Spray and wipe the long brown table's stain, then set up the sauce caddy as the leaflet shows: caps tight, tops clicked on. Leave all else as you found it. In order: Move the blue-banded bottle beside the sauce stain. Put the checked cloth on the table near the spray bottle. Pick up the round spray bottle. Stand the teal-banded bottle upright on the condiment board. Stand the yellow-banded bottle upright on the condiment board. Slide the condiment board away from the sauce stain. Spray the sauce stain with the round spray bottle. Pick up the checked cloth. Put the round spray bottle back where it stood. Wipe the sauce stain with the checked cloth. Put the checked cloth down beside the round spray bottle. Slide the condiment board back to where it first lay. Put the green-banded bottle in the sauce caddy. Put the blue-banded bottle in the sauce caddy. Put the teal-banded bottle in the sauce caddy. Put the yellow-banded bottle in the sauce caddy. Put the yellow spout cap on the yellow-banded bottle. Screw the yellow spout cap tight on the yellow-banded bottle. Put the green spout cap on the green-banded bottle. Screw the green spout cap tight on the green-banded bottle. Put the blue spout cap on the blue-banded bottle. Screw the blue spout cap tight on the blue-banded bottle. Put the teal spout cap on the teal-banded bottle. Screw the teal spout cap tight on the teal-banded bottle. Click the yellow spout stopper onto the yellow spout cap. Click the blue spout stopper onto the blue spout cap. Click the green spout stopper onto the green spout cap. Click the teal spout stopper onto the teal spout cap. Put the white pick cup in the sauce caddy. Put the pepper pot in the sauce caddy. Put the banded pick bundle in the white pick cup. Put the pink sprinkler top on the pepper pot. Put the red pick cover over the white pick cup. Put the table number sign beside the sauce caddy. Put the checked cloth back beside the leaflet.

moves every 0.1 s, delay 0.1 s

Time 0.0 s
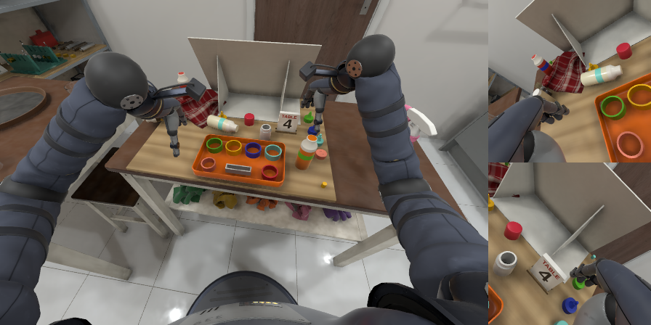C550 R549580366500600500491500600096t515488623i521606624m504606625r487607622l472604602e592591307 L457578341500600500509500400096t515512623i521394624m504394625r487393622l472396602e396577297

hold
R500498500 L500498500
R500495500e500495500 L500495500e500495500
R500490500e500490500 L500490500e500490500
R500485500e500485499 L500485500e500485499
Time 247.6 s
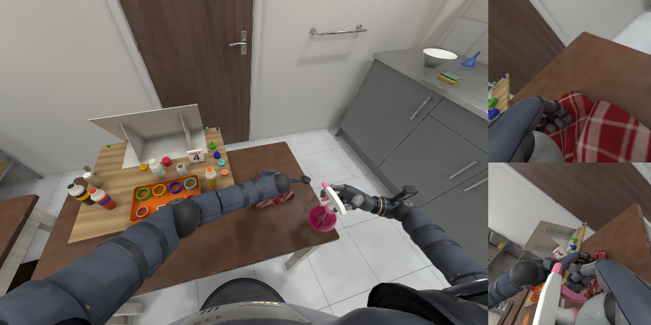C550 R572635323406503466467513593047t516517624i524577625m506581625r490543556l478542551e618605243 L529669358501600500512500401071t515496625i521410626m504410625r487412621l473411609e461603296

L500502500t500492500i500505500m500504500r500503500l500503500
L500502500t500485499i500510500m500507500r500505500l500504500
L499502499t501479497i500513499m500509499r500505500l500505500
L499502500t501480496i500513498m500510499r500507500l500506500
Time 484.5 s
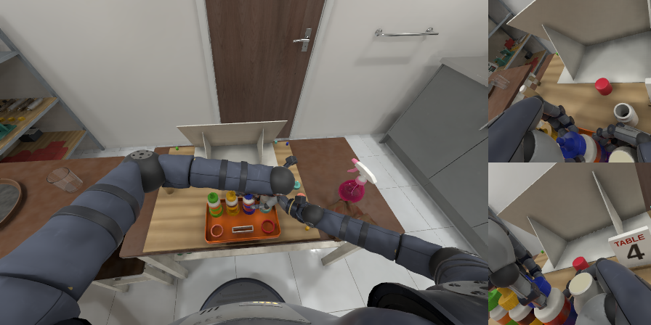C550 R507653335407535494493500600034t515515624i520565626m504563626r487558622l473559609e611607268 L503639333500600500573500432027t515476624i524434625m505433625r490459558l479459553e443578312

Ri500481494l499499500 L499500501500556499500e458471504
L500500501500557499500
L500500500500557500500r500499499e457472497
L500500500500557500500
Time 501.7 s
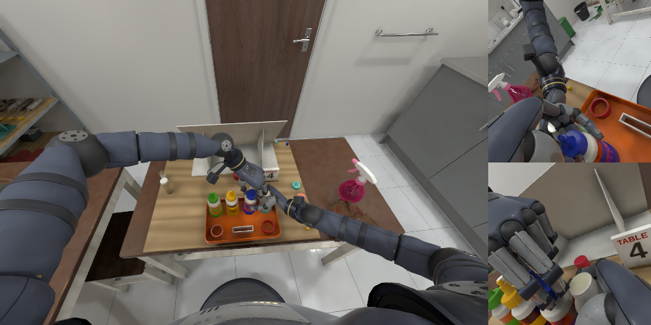C550 R506653334407536493493500600039t515514624i521568625m504568625r487565621l473566609e611607268 L506640333500600500407500537027t515475624i525433625m507433625r490457556l478459551e418565312

hold
R499500500
hold
R498500501
hold
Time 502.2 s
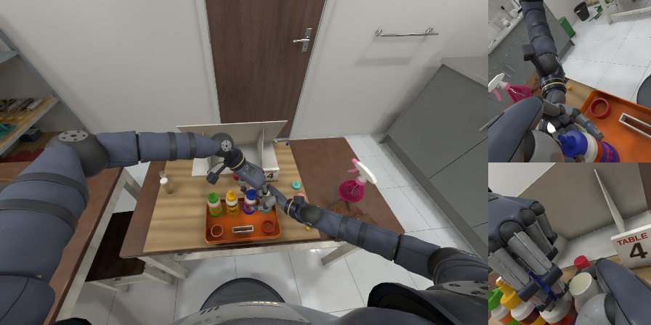C550 R506653335407536493493500600039t515513624i521566625m505567625r488563621l473562609e611607268 L506640333500600500407500537027t515475624i524433625m507433625r490457556l478459551e418565312

hold
hold
hold
L500500500500514500500
L500500499500528500500
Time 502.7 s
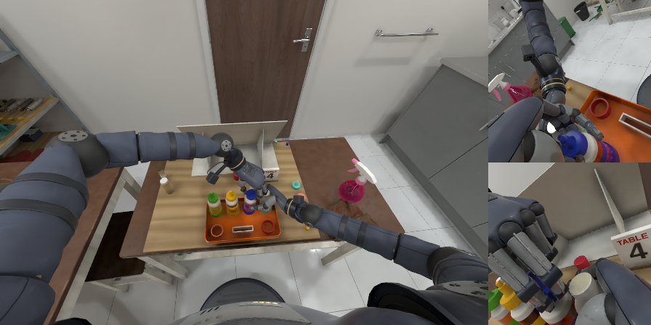C550 R506653335407536493493501600039t515512624i521566625m505566625r488563621l473562609e611607269 L506640333500600500408500539027t516475624i524433625m507433625r490457556l478459551e418565312

L501500499500534500500
L501500499500534500500t499471490m499509496
Rt501531493i500485495m500492497 L500500498500534500500
L499500498500535500500t492472490m500507497
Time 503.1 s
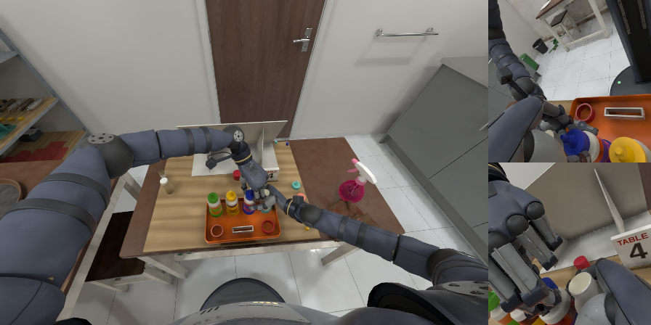C550 R506653335407536494494500600039t516511625i521565625m505565625r488562621l473562609e610608268 L506640333501600501436500577026t526475624i523432625m505437624r490457556l478459551e429568314

L499500498500535501500t488472490i498518494m501505498
R501500501500499501500 L499500498500535501500e533505500
L498500499500535501500t487472490m501502499e531512497
Rt500533493i499487496m500494499r499500500 L497500499500533501500t485472490i501519494
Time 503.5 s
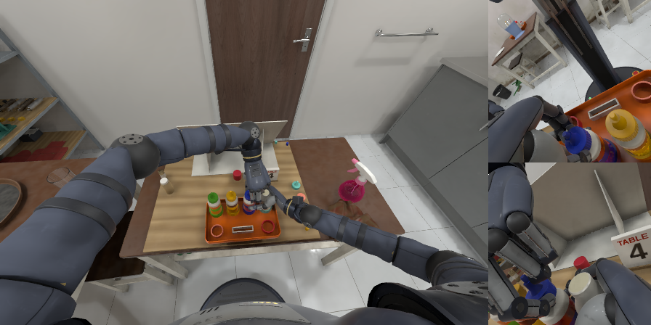C550 R506653335407536495494500600038t516511625i521564625m504564624r488561620l473561609e610609267 L506640333501600500480500598025t525474624i521431625m506438624r490457556l478459551e442569315

L499499499500521501500e519504498
Rt499532493i499486496r500499500 L500500499500509501500t485472490
hold
hold
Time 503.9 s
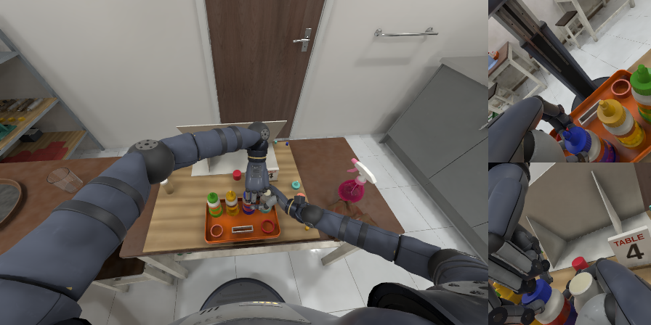C550 R507653335407536494494500600035t515513624i521563624m504562624r488560620l473562609e610608268 L505640333500600500504500600026t522474624i523431625m506437624r490457556l478459551e449572314

L499500500500500500500t486472489m500504499
Rt501528494m500494498 Lt499479493i498519495m499509497
Rt499524494i500481493m500491496 Lt509493499i499510498m499509497
Lm499509497
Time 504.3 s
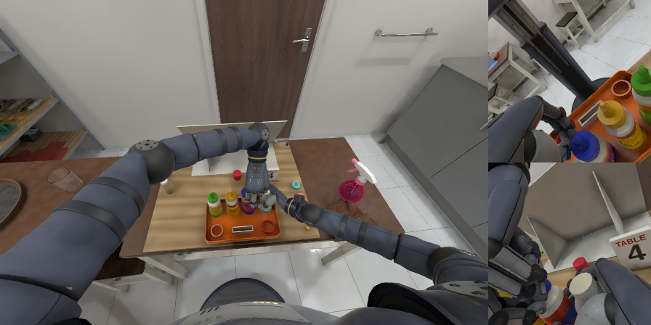C550 R507653336407535494494500600033t517518624i520568626m504565626r488559620l473561609e611607269 L505640332500600499505501600000t509451616i523444623m506442623r490457556l478459551e450573314

Rt497523495i500479493 Lt507494498i499508497m500509496
L499500502501500500500t504501501i499502499m500503498r500500501l500500501
Lt501520506i501487502m500488502r500500504l501501503
R498502498 L499500502501500500500t501532507i501476503m500480503r500501506l501502507
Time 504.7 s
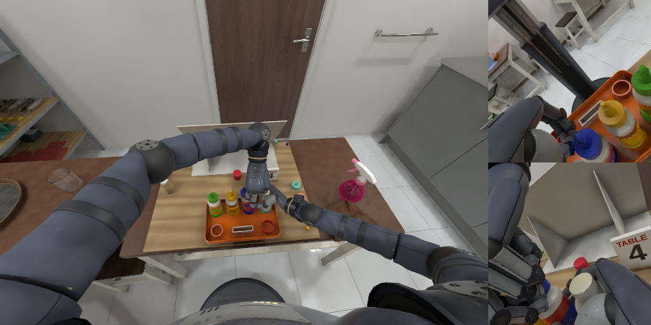C550 R506652336407535494493500600033t517517624i521567626m504565625r488559620l473561609e611607269 L506640332500600499505501600000t514451618i523443623m506443623r490457557l478459552e450573314

Rt496524494i500481494m501492497 L499500502t501534505i500478502m500476502r500502508l500501504
Lt502532501i500485500m500484501
Lt500514500m500492500r500501503l500500502
Rt497526494i499484495 Lt500504500r500500502
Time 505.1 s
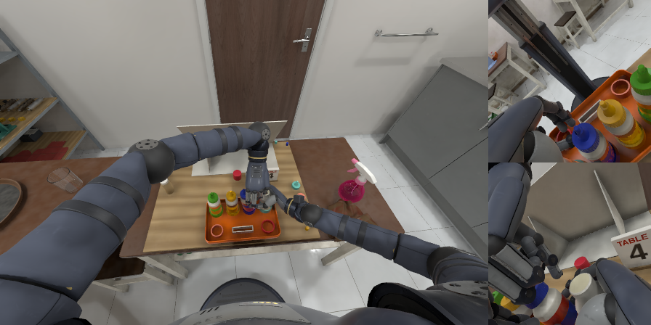C550 R506652335407535494493500600034t516516624i522565625m504564625r488559620l473561609e611607269 L505640333500600500505500600057t516491624i524419626m506418625r490459565l478460556e450572314

Lt499497500
Ll501500501
hold
L499498501500490500500
L499496501500477500500l500501501
